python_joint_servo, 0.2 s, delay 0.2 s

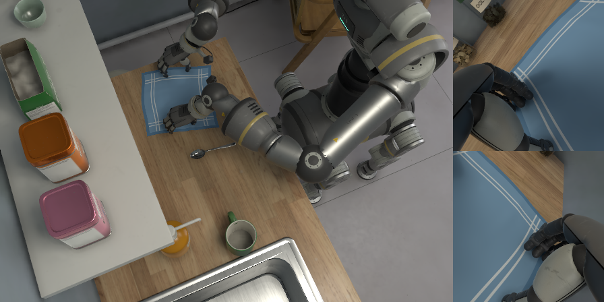R joints 79 50 -73 113 37 -80 72, 622 -184 13, 1 0 -100, 99 -17 1, 55, tips 13 6 105, 18 73 106, 3 73 105, -10 74 102, -23 76 91. L joints 90 24 -85 92 46 -64 53, 668 -14 13, 2 0 -100, -93 36 -2, 50, tips 12 -9 105, 18 -73 106, 3 -71 105, -10 -71 102, -23 -72 92. Torso joints 217. Camera 787 578 1275, -15 -34 -93, -92 40 0
right.servo_j([1.373, 0.872, -1.279, 1.969, 0.649, -1.391, 1.257])
right.gripper.move(0.055)
right.move_thumb(0.013, 0.006, 0.105)
right.move_index(0.018, 0.073, 0.106)
right.move_middle(0.003, 0.073, 0.105)
right.move_ring(-0.010, 0.074, 0.102)
right.move_little(-0.023, 0.076, 0.091)
left.servo_j([1.576, 0.422, -1.491, 1.605, 0.808, -1.118, 0.932])
left.gripper.move(0.050)
left.move_thumb(0.012, -0.009, 0.105)
left.move_index(0.018, -0.073, 0.106)
left.move_middle(0.003, -0.071, 0.105)
left.move_ring(-0.010, -0.071, 0.102)
left.move_little(-0.023, -0.072, 0.092)
torso.move(0.217)

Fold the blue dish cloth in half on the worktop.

right.servo_j([1.367, 0.871, -1.282, 1.964, 0.640, -1.384, 1.259])
right.move_index(0.018, 0.073, 0.105)
right.move_ring(-0.010, 0.073, 0.102)
right.move_little(-0.023, 0.076, 0.092)
left.servo_j([1.570, 0.421, -1.493, 1.601, 0.799, -1.112, 0.934])
left.gripper.move(0.027)
left.move_thumb(0.013, -0.023, 0.103)
left.move_index(0.018, -0.063, 0.105)
left.move_middle(0.003, -0.062, 0.104)
left.move_ring(-0.010, -0.061, 0.102)
left.move_little(-0.023, -0.062, 0.092)
